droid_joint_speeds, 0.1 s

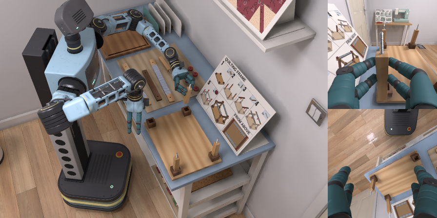R joints -12 125 35 122 129 -88 -45, 360 -251 1137, 0 0 -100, 0 100 0, 112, tips 19 -66 131, 19 66 131, -19 66 131, -19 -66 131. L joints 60 57 -78 102 135 -17 23, 558 80 981, 47 -83 -30, -87 -49 0, 15, tips 19 15 130, 19 -16 131, -19 -15 131, -19 16 130. Torso joints 703. Base. Camera 559 -1131 2259, -6 64 -76, 99 12 1

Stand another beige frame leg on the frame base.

[0.00, 0.00, 0.00, 0.00, 0.00, 0.00, 0.00, 0.00, 0.000, 0.000, 0.000, 0.000, 0.000, 0.000, 0.000, 0.000, 0.000, 0.000, 0.000, 0.000, -0.37, -0.12, 0.34, -0.02, 0.14, -0.02, -0.31, 1.00, 0.000, 0.000, 0.000, 0.000, 0.000, 0.000, 0.000, 0.000, 0.000, 0.000, 0.000, 0.000, 0.000, 0.000, 0.000, 0.00]
